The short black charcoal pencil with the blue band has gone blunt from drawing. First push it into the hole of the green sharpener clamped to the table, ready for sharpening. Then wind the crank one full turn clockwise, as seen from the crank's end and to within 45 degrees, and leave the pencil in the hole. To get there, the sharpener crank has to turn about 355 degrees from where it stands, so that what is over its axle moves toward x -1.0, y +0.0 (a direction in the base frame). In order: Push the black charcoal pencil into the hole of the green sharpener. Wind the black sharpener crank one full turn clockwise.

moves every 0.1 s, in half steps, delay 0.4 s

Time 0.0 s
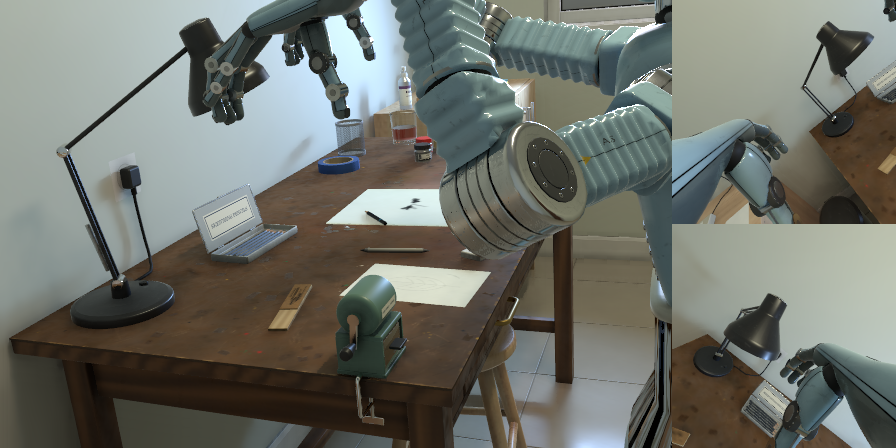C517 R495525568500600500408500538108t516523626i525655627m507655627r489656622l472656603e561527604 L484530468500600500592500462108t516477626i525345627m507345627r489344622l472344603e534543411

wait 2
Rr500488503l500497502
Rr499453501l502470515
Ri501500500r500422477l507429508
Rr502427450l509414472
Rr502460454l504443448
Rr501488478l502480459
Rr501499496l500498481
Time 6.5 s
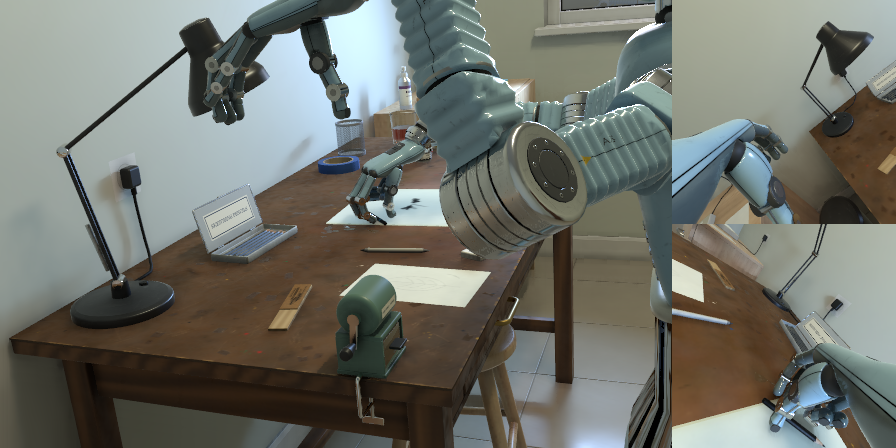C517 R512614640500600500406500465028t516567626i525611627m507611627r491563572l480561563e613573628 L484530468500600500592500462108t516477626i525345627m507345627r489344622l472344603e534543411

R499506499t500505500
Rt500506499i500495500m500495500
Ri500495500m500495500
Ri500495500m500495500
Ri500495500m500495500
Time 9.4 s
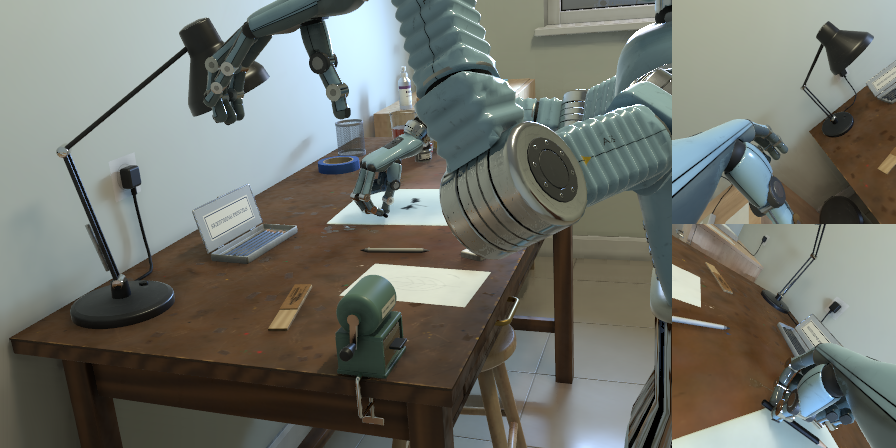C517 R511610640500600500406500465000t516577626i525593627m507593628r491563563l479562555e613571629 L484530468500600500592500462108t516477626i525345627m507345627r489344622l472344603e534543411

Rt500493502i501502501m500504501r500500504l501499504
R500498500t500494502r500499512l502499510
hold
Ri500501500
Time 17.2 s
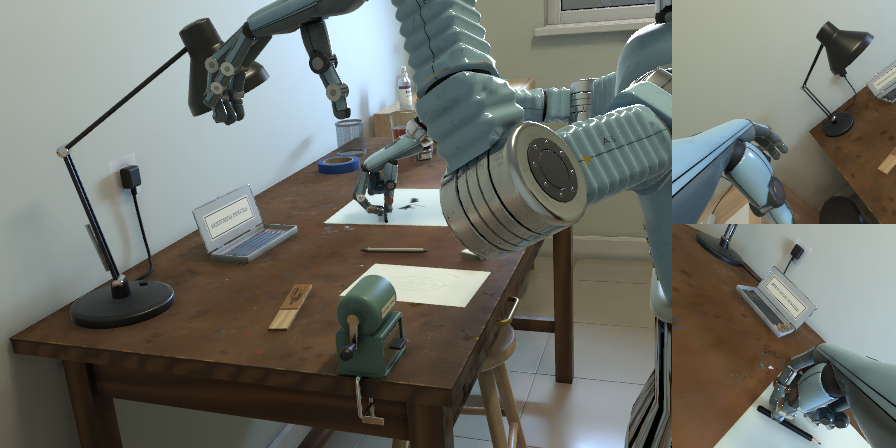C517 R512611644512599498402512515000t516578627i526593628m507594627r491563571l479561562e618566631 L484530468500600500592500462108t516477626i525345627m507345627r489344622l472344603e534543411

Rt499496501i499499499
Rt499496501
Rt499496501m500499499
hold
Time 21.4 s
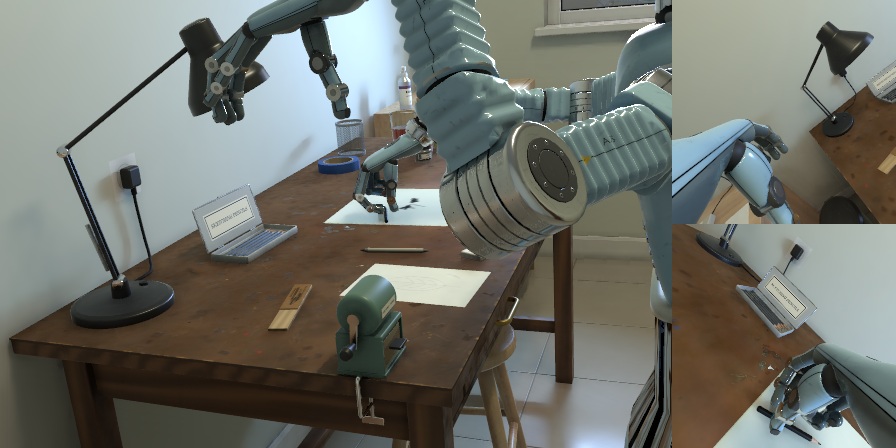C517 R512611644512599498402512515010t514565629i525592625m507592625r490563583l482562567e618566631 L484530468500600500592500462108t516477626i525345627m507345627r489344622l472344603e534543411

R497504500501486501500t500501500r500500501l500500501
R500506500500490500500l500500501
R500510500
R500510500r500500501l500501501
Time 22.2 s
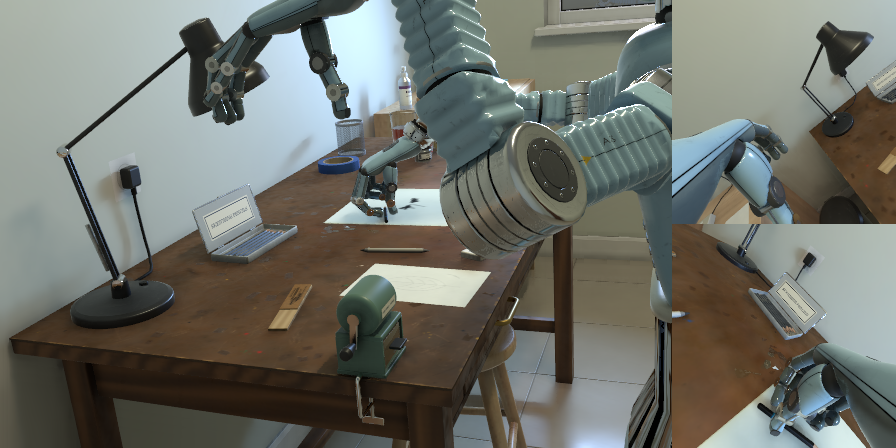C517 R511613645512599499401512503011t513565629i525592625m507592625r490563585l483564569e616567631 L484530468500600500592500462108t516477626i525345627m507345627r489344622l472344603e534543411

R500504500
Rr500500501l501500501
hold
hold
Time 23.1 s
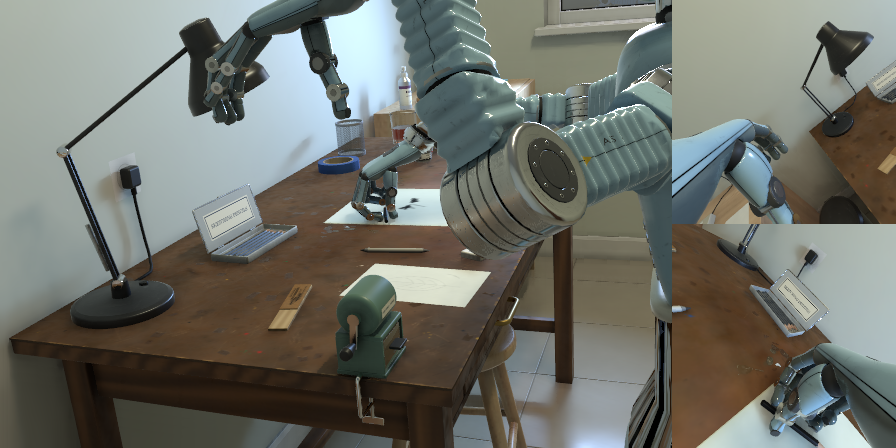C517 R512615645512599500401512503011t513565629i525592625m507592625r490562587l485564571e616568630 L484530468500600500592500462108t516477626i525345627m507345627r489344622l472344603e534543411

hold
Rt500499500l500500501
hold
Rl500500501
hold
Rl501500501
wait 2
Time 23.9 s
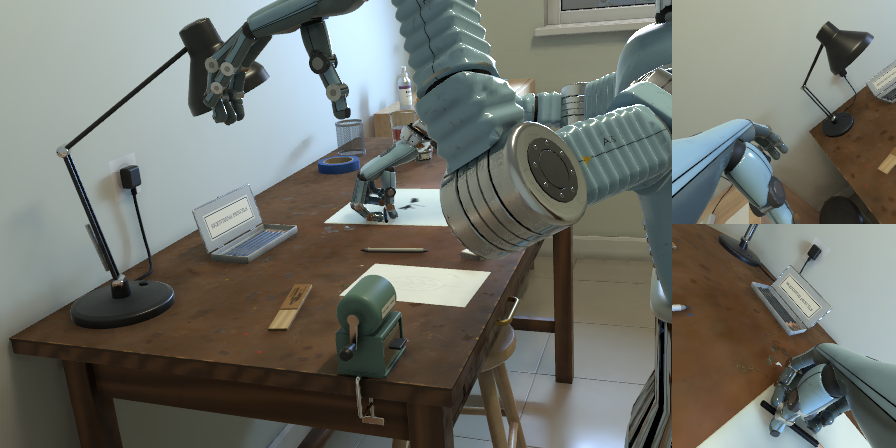C517 R511616645516599500401516503011t513564628i525592625m507592624r490562589l487564575e614568630 L484530468500600500592500462108t516477626i525345627m507345627r489344622l472344603e534543411

hold
hold
Rt500499500
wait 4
Rt500499500
hold
hold
hold
Rt500499500
hold
hold
Rt501504500
hold
hold
Rt500503500
hold
hold
Rt501503500
hold
Rt501504500
hold
Rt501504499
Rt501505499
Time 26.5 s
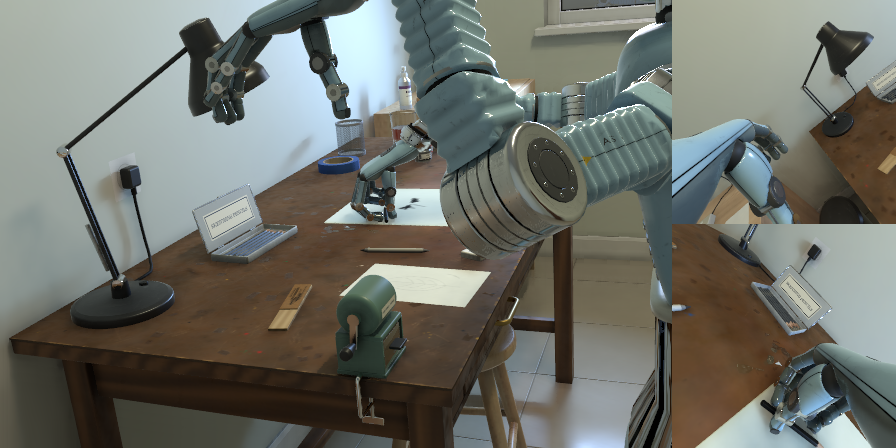C517 R511615645516599500401516503009t514567629i525592625m507592624r490562589l487564575e614568630 L484530468500600500592500462108t516477626i525345627m507345627r489344622l472344603e534543411

Rt501505499
R500504500
Rt501505499
R500506500t500504499m500499499
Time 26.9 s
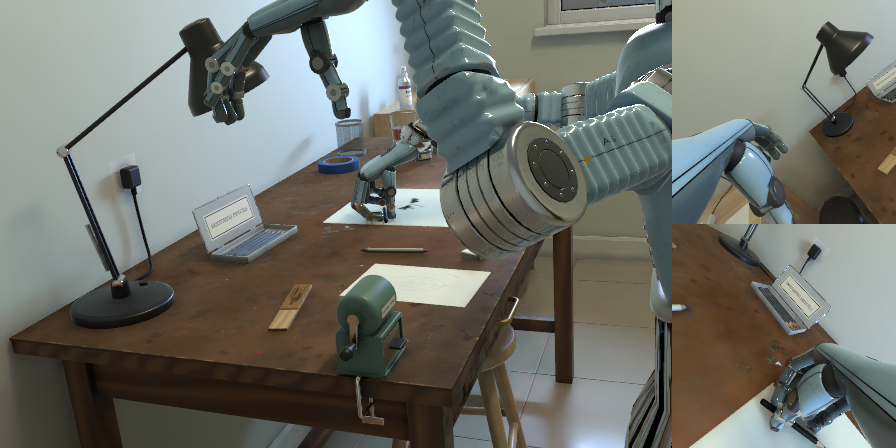C517 R512615645516599500401516503006t514569629i525592625m507592625r490562589l487564575e614568630 L484530468500600500592500462108t516477626i525345627m507345627r489344622l472344603e534543411

Rt500505499
Rt500506499
Rt500507498i499499499m499498499
Rt501507498m499497499
hold
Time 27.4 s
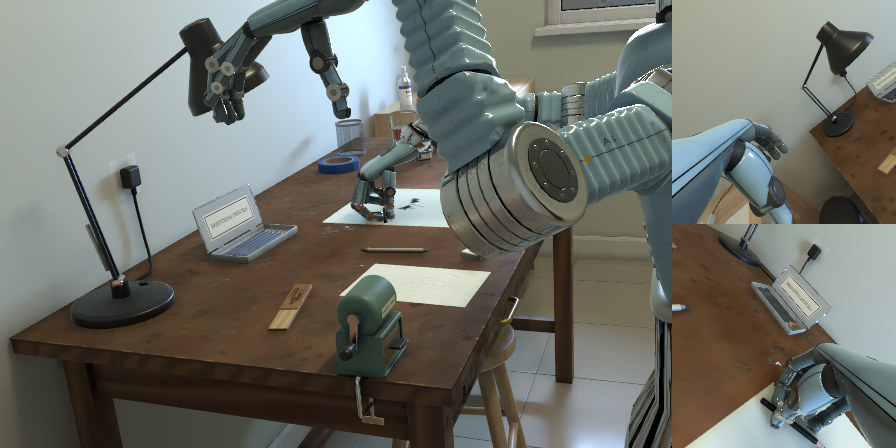C517 R511615645516599500401516503004t515572628i525592625m507593625r490562589l487564575e614568630 L484529467500600500592500462108t516477626i525345627m507345627r489344622l472344603e534543411

hold
Rt502506499
Ri499499500
Ri499498501
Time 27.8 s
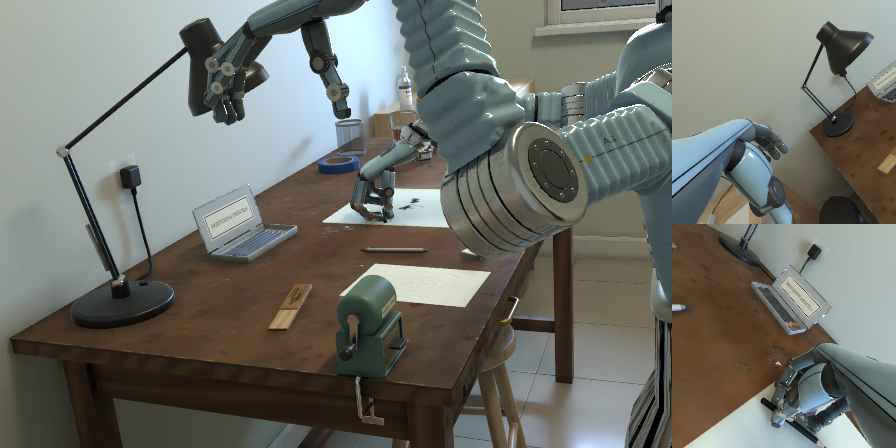C517 R511615645516599500401516503003t514573628i524592624m506593624r490562589l487564575e614568630 L484530467500600500592500462108t516477626i525345627m507345627r489344622l472344603e534544411

Rt502506499
hold
hold
Rt501506498i501500499l499500501
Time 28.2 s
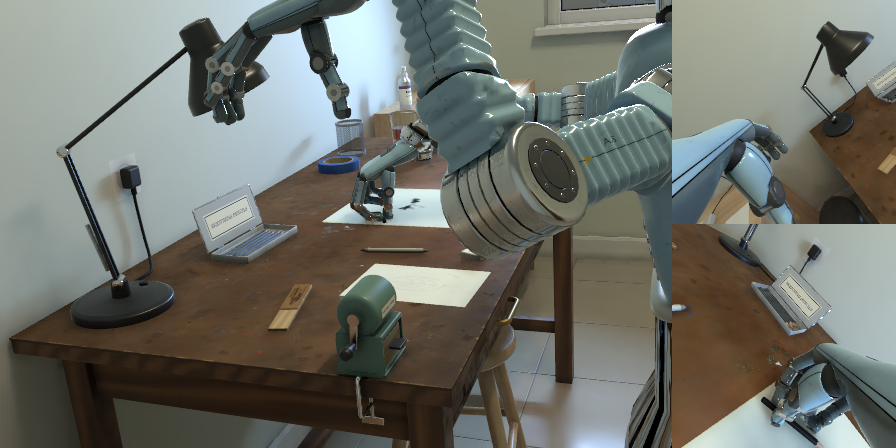C517 R511615645516599500401516503003t515574628i524593624m506593624r490562589l487564575e614568630 L484529467500600500592500462108t516477626i525345627m507345627r489344622l472344603e534543411

Rt500506498
Ri501501499
Ri500499499m500498499
Rt499506498
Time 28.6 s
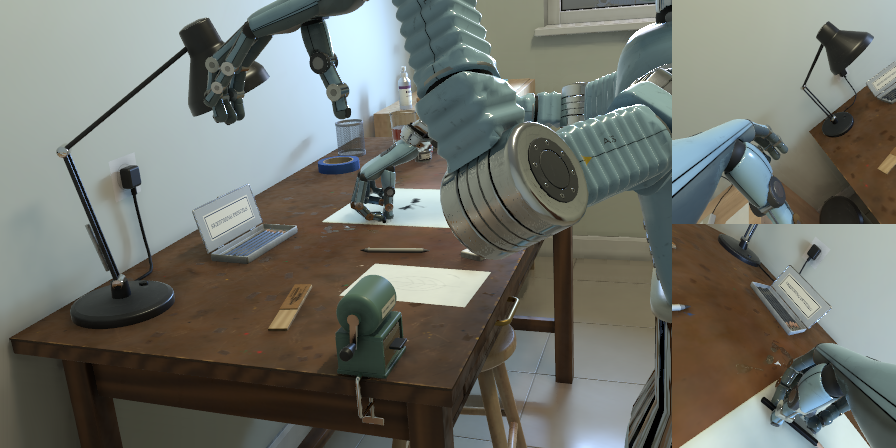C517 R511615645516599500401516503002t515574628i523592625m506593625r490562589l487564575e614568630 L484530467500600500592500462108t516477626i525345627m507345627r489344622l472344603e534543411

R501504499i499497500
R501502499
R501498499
R501496499
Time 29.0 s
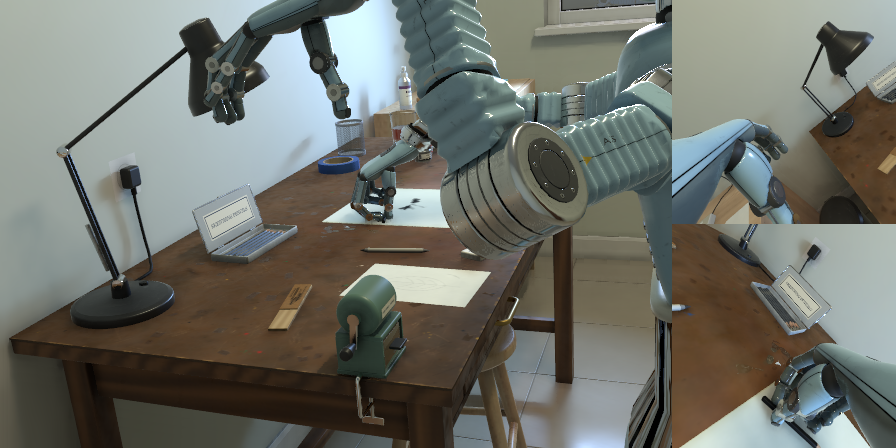C517 R511615645516599500401516503003t515574627i525593624m506593625r490562589l486564575e614568630 L484529467500600500592500462108t516477626i525345627m507345627r489344622l472344603e534543411

R500492500
R500488500
R500488500
R501492499
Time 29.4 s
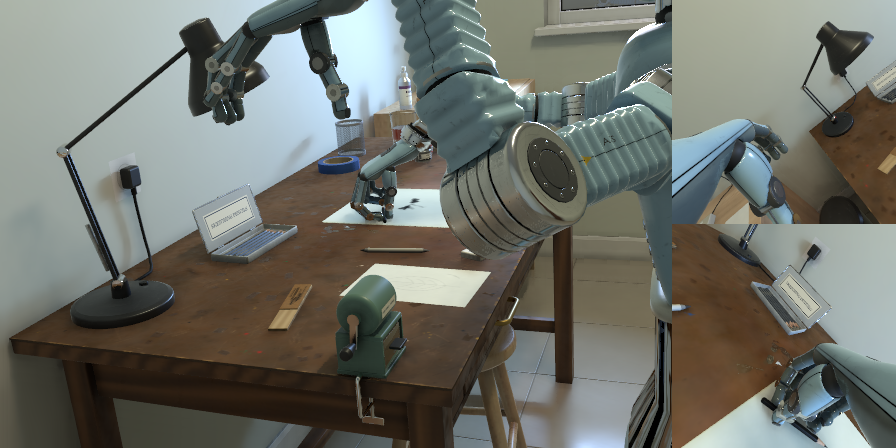C517 R512615645516599500401516503002t514575627i524592625m506594625r490562589l486564575e614568630 L484530468500600500592500462108t516477626i525345627m507345627r489344622l472344603e534543411

R501494499
R500496500
hold
hold
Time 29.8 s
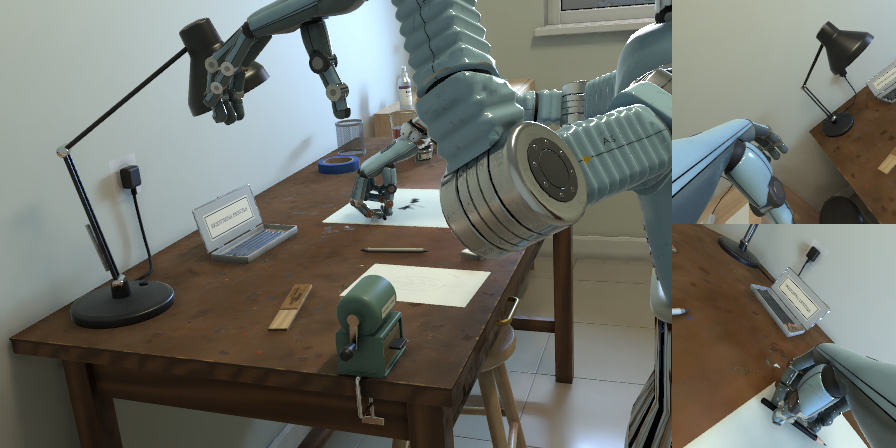C517 R512613645516599500401516503001t514575627i524592625m507594625r490562589l486564575e614567631 L484529468500600500592500462108t516477626i525345627m507345627r489344622l472344603e534543411

R502498496500494500500
R502494490501488499500
R502492484500484497500
R503492480500480497500
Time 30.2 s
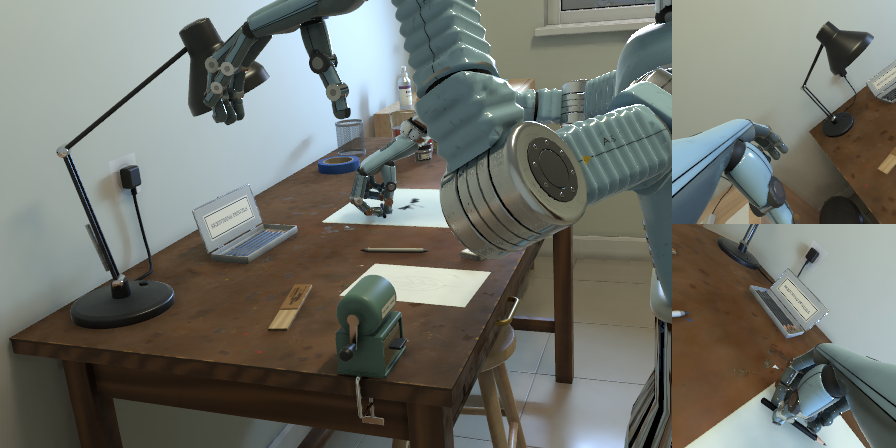C517 R512613645516599500401516503001t514575627i524592625m507594625r490562589l486564575e614567631 L484530468500600500592500462108t516477626i525345627m507345627r489344622l472344603e534543411

R502490473500474500500
R502490468500470500500
R504490466500468497500
R505490465500468497500
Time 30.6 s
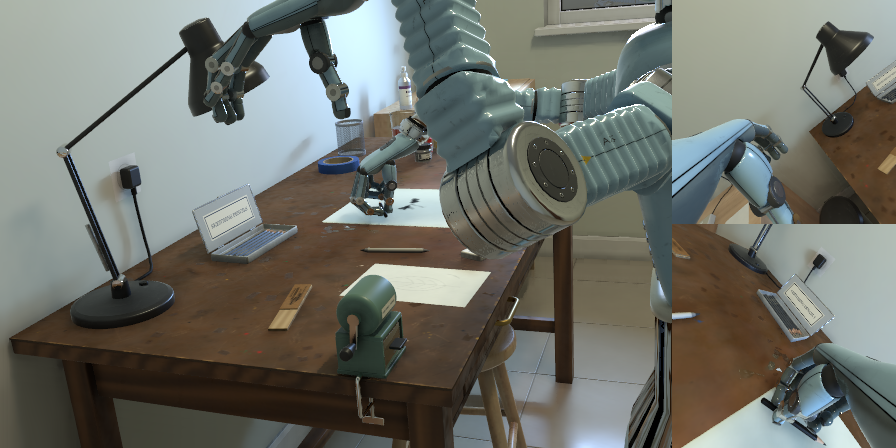C517 R512612643517599501402517496001t514575627i524592625m507594625r490562589l486564575e613566631 L484529468500600500592500462108t516477626i525345627m507345627r489344622l472344603e534543411

R504490463500468497500
R504490466500466497500
R505492468500466497500
R505492465500468497500
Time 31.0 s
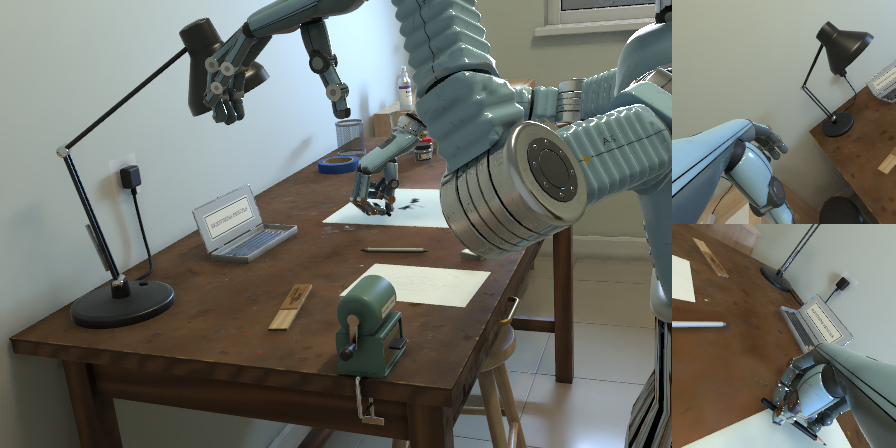C517 R513610637517598505405518475001t514575627i524592625m507594625r490562589l486564575e611566630 L484530468500600500592500462108t516477626i525345627m507345627r489344622l472344603e534543411

R505494462500468497500
R505494459500468497500
R507496458501468499500
R507496458501468499500
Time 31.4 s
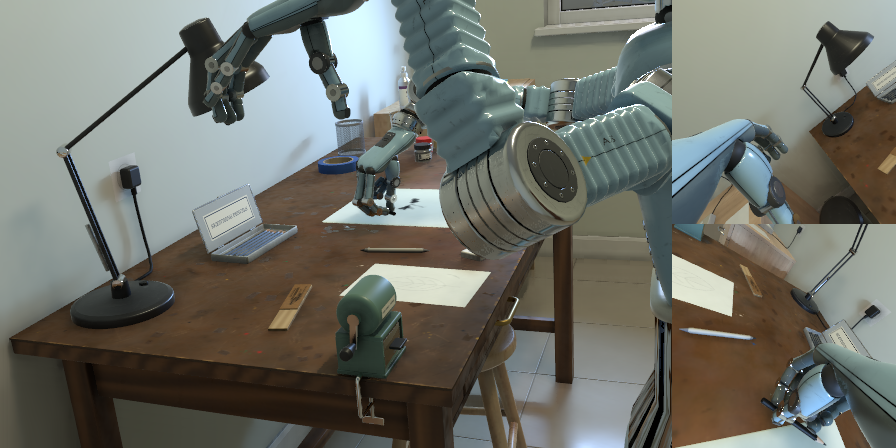C517 R513608629516598510415519451001t514575627i524592625m507594625r490562589l486564575e607566630 L484530468500600500592500462108t516477626i525345627m507345627r489344622l472344603e534543411

R507494458503468497500
R505492456503468497500
R505494453500468497500
R505496453500468497500
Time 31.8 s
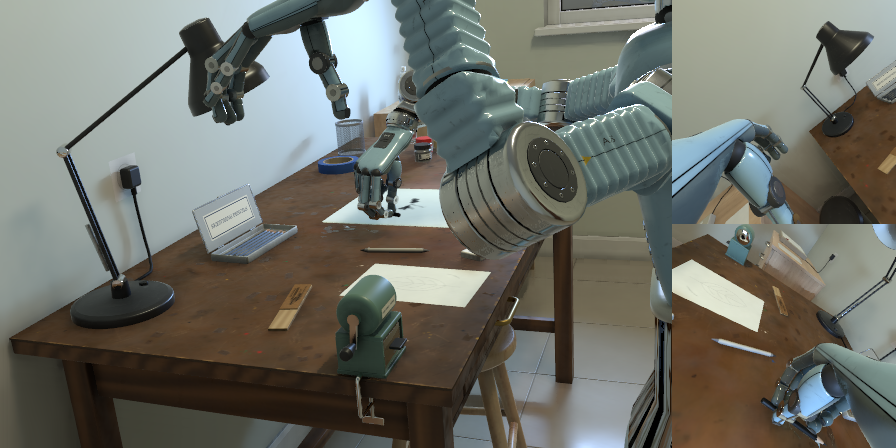C517 R515607621514598515430521432001t514575627i524592625m507595625r490562589l486564575e603566629 L484530468500600500592500462108t516477626i525345627m507345627r489344622l472344603e534543411

R508500454501468499500
R508500454501468499500
R508500459501472499500
R504496466501478499500
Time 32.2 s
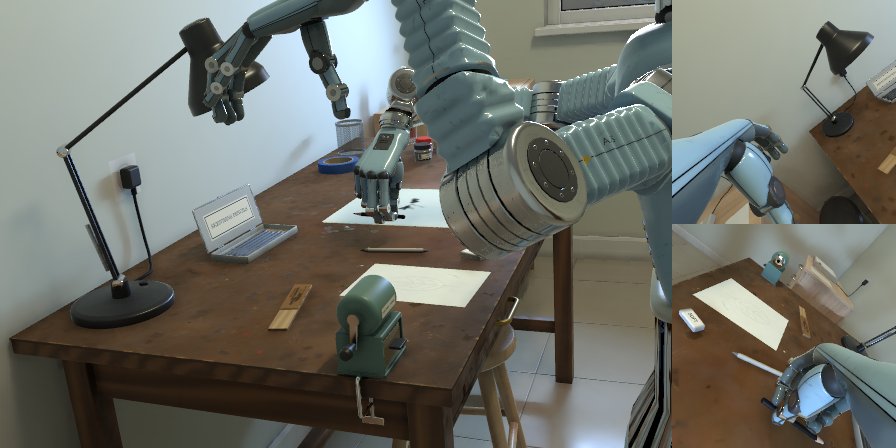C517 R516605611512597520449523417001t514575627i524592625m507595625r490562589l486564575e597566627 L484530468500600500592500462108t516477626i525345627m507345627r489344622l472344603e534543411

R504496475501484499500
R503498480500488500500
R502498490
hold
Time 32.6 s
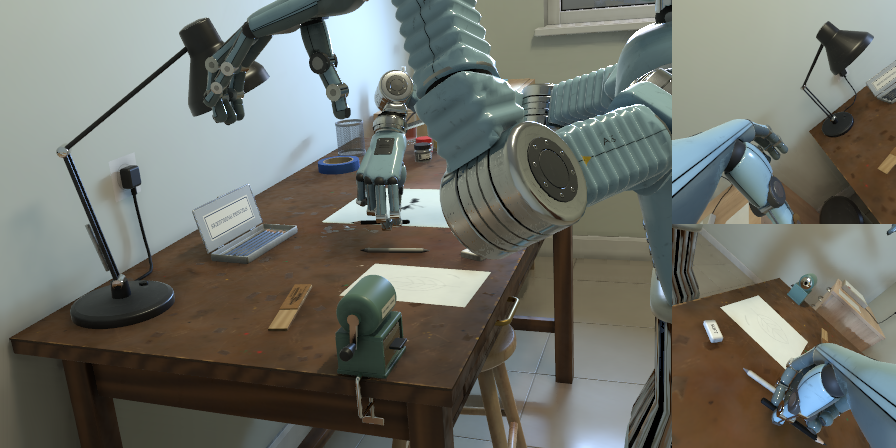C517 R517605602507597524470525408001t514575627i524592625m507595625r490562589l486564575e592566625 L484530468500600500592500462108t516477626i525345627m507345627r489344622l472344603e534543411

R500500500499500499500
hold
hold
R502496493501496501500
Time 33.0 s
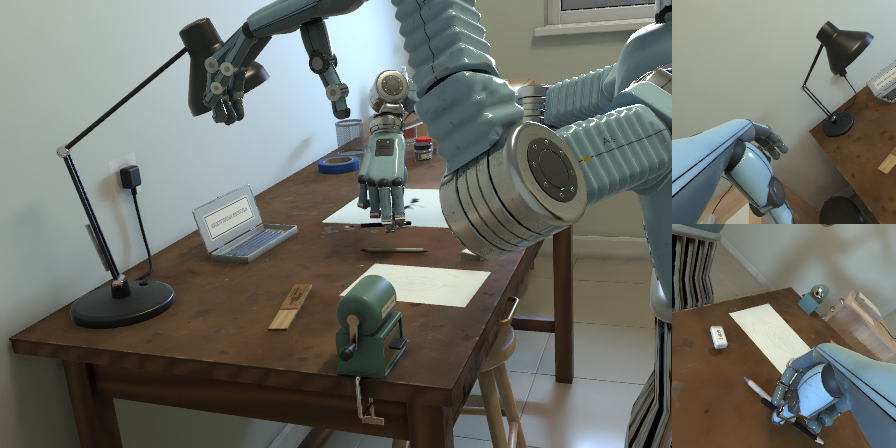C517 R517605597505597525479526406001t514575627i524592625m507595625r490562589l486564575e590566624 L484530468500600500592500462108t516477626i525345627m507345627r489344622l472344603e534543411

R503494486501490501500e494492500
R505494479503486500500
R506494472503482500500
R507492463503476500500
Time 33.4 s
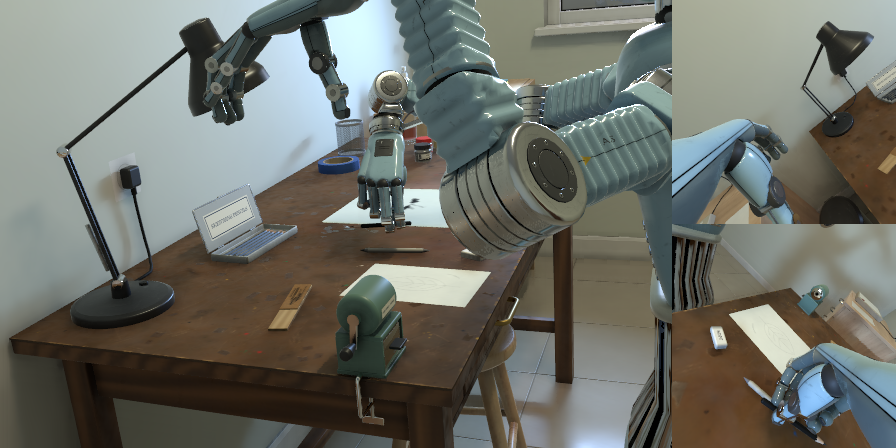C517 R517605597506597525479525406001t514575627i524592625m507595625r490562589l486564575e590566623 L484530468500600500592500462108t516477626i525345627m507345627r489344622l472344603e534543411

R507490455503472500500
R505492453503470500500
R505492453503468500500
R505492453503470500500
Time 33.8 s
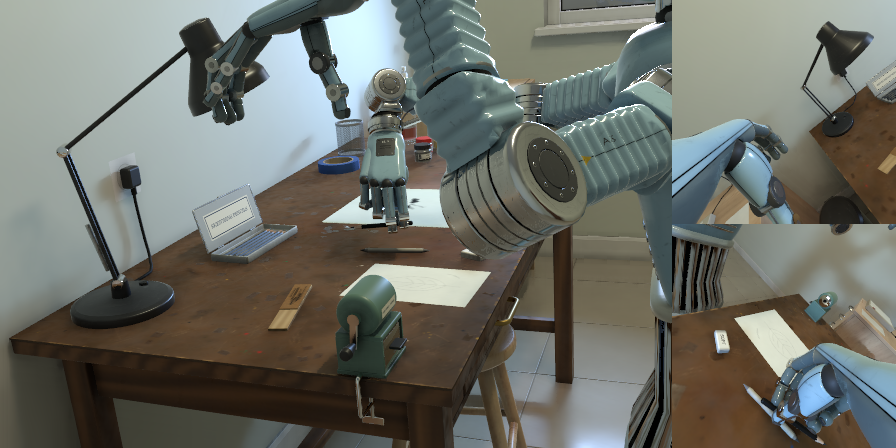C517 R518604593503596527489527404001t514575627i524592625m507595625r490562589l486564575e588565623 L484530468500600500592500462108t516477626i525345627m507345627r489344622l472344603e534543411

R506492451503470500500
R507492449504470502500e471484484
R510492449506470500500e472476488
R510492449503470500500e469480482
